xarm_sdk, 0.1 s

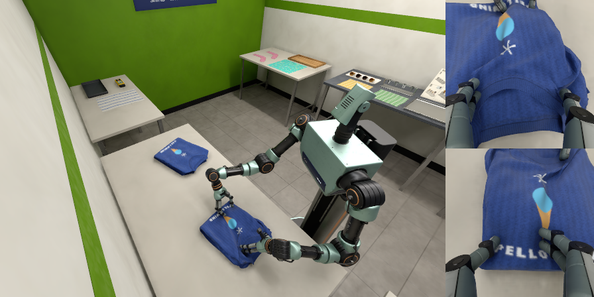R 551 -40 826, -29 48 -83, 79 61 8, 63, tips 0 -41 146, 12 39 147, -12 39 147. L 449 171 828, 26 -54 -80, -93 -37 -5, 126, tips 0 75 145, 12 -73 147, -12 -73 147. Base. Camera 686 605 1895, -12 -74 -67, -99 17 0
right.set_servo_cartesian([550.9, -39.7, 825.5, 174.5, -33.9, 131.0])
right.set_gripper_position(423)
right.move_thumb(0.0, -40.7, 145.6)
right.move_index(11.5, 39.0, 146.6)
right.move_middle(-11.5, 39.4, 146.6)
left.set_servo_cartesian([449.4, 170.8, 828.2, -176.4, -36.4, -70.3])
left.set_gripper_position(850)
left.move_thumb(0.0, 75.3, 145.3)
left.move_index(11.5, -73.5, 146.6)
left.move_middle(-11.5, -73.3, 146.7)
base.move(0.0, 0.0, 0.0)

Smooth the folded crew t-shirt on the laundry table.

right.set_servo_cartesian([550.5, -39.7, 821.3, 174.2, -33.9, 131.2])
right.set_gripper_position(430)
right.move_thumb(0.0, -41.1, 145.2)
right.move_index(11.5, 38.7, 146.7)
right.move_middle(-11.5, 40.3, 146.5)
left.set_servo_cartesian([446.1, 174.4, 825.3, -176.4, -36.3, -70.2])
left.move_thumb(0.0, 74.9, 145.7)
left.move_index(11.5, -73.9, 146.4)
left.move_middle(-11.5, -74.0, 146.4)
